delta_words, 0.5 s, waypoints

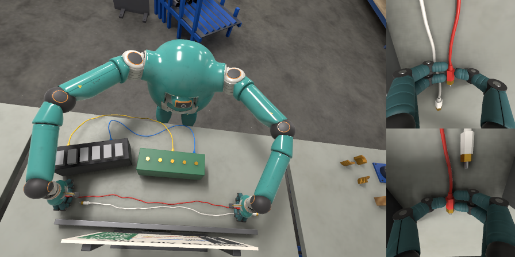R -384 925 95, 0 100 0, -6 0 -100, 11, tips 0 -16 130, 12 13 131, -12 13 131. L 372 923 56, 0 100 -1, 5 1 100, 11, tips 0 14 130, 12 -12 131, -12 -15 131. Base. Camera 924, 15 88 45, 99 -17 0

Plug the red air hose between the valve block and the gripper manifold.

R down 2 tipaway 0 close 11t500517488i500485491m500485491 L left 1 down 2 away 2 tipaway 0 close 11t500482487i500516491m500517490 B500500500
